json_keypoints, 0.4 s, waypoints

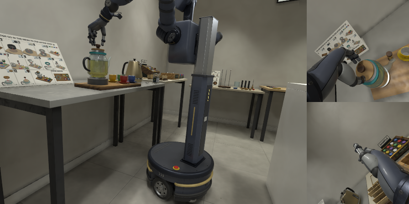R 388 -546 1171, 36 93 8, 90 -37 23, 0, tips 64 96 80, 23 80 105, 5 84 111, -13 79 106, -32 68 91. L 309 567 1060, 2 -1 -100, -96 -28 -1, 48, tips 15 -15 124, 24 -78 125, 6 -78 125, -10 -40 66, -21 -39 59. Base. Camera -601 1156 931, 61 -77 -19, -77 -63 7
{"right": {"points": [344.0, -657.7, 1161.1, 378.6, -542.6, 1168.7, 396.6, -550.0, 1173.2], "thumb": [64.5, 95.8, 80.1], "index": [22.7, 79.9, 105.1], "middle": [4.7, 84.1, 111.2], "ring": [-12.9, 78.5, 105.8], "little": [-32.1, 68.3, 91.2]}, "left": {"points": [307.6, 568.1, 1180.5, 276.7, 557.7, 1060.0, 342.1, 577.0, 1060.9], "thumb": [14.8, -15.0, 124.2], "index": [23.9, -78.4, 125.0], "middle": [6.0, -78.0, 125.3], "ring": [-10.0, -40.3, 66.0], "little": [-21.1, -39.0, 59.4]}, "base": [0.0, 0.0, 0.000]}

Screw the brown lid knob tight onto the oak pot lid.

{"right": {"points": [344.7, -658.9, 1159.8, 379.3, -543.8, 1167.6, 397.3, -551.3, 1172.1], "thumb": [64.5, 95.9, 80.0], "index": [22.7, 80.0, 105.1], "middle": [4.8, 84.0, 111.5], "ring": [-12.9, 78.0, 106.2], "little": [-32.1, 68.4, 91.2]}, "left": {"points": [308.6, 566.5, 1180.9, 289.0, 560.0, 1060.6, 331.5, 571.4, 1061.1], "thumb": [14.8, -27.0, 124.2], "index": [23.9, -65.8, 125.0], "middle": [6.0, -66.1, 125.3], "ring": [-9.6, -40.4, 66.4], "little": [-20.8, -38.9, 59.5]}}
